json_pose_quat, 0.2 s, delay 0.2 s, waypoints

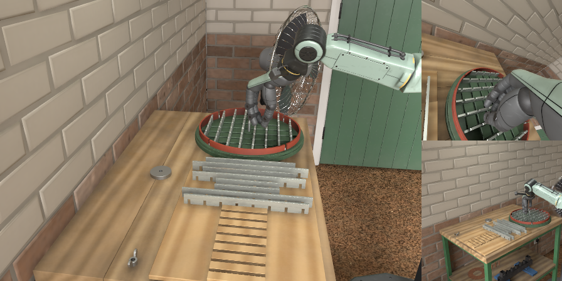R 481 -213 91, 0 0 -100, 46 -89 1, 7, tips 19 43 148, 31 70 150, 8 69 150, -14 48 80. Base. Camera 776 733 514, -14 -88 -44, -99 16 -1
{"arm": {"position": [0.481, -0.213, 0.091], "rotation": [0.003, 0.972, 0.237, 0.002], "gripper": 0.007, "thumb": [0.019, 0.043, 0.148], "index": [0.031, 0.070, 0.150], "middle": [0.008, 0.069, 0.150], "ring": [-0.014, 0.048, 0.080]}, "base": [0.000, 0.000, 0.000]}

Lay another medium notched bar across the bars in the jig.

{"arm": {"position": [0.500, -0.187, 0.089], "rotation": [-0.001, 0.994, 0.108, 0.000], "thumb": [0.019, 0.044, 0.148], "index": [0.030, 0.069, 0.150], "ring": [-0.014, 0.049, 0.079]}, "base": [0.000, 0.000, 0.001]}
